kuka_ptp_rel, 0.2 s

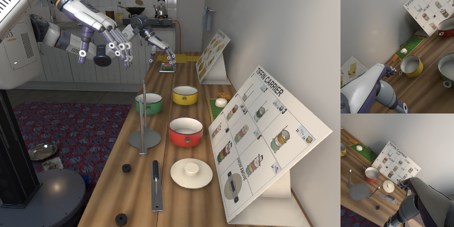R joints 82 54 -42 101 -113 102 -146, 567 -313 328, 0 0 -100, 100 0 0, 96, tips 15 -12 123, 21 106 124, 4 106 125, -13 107 122, -28 104 102. L joints 52 32 -22 92 42 -89 11, 659 263 164, 5 -2 -100, -98 21 -5, 96, tips 15 12 123, 21 -106 124, 4 -106 125, -13 -107 122, -28 -104 102. Torso joints 629. Base. Camera 755 -858 473, -4 88 -47, 100 5 1

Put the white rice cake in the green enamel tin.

R: PTP_REL {A1 -0.21, A2 -0.13, A3 -0.17, A4 -0.78, A5 -0.19, A6 -0.45, A7 -0.51}
L: PTP_REL {A1 0.33, A2 -0.40, A3 -0.37, A4 -0.86, A5 -0.27, A6 0.24, A7 -0.19}
SET_base({forward 7.8, left -0.1, turn_left -1.02})
